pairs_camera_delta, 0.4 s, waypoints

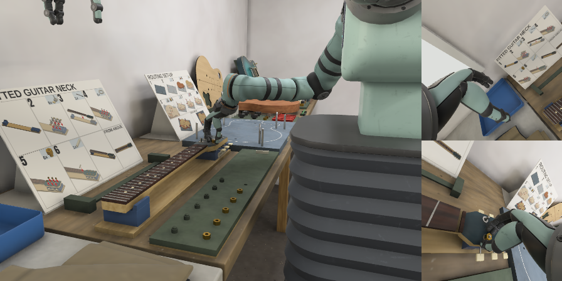R 9 -2 1151, 0 97 24, -61 -19 77, 21, tips 14 23 105, 20 57 105, 6 56 105. L -226 -209 599, 0 97 24, 94 8 -32, 70, tips 12 2 105, 18 -80 105, 3 -81 105. Base. Camera 329, 0 -97 -24

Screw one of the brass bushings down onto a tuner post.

R: position x=+1 y=+0 z=+0 rotation rx=-0.4 ry=-44.8 rz=-11.3 thumb thumb_x=-1 thumb_y=+0 thumb_z=+0 | L: position x=+0 y=+0 z=+0 rotation rx=+0.2 ry=-0.1 rz=-0.3 thumb thumb_x=+0 thumb_y=-1 thumb_z=+0 index index_x=+0 index_y=+0 index_z=+0 middle middle_x=+0 middle_y=+0 middle_z=+0 | base forward=+0 left=+0 turn_left=+0.0
